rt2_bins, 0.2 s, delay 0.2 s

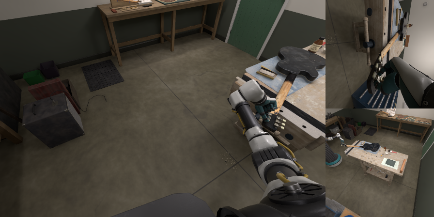R 344 -659 80, -65 -27 -71, 54 -83 -18, 8, tips 15 31 124, 15 62 126, 7 45 63, -10 43 56, -22 42 51. Base. Head -18 48. Camera 66 -30 661, 64 -20 -74, -31 -95 0

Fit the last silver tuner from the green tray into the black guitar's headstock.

0 128 128 126 129 127 127 255 128 128 128 128 128 128 128 128 128 128 128 128 128 128 128 128 128 128 128 128
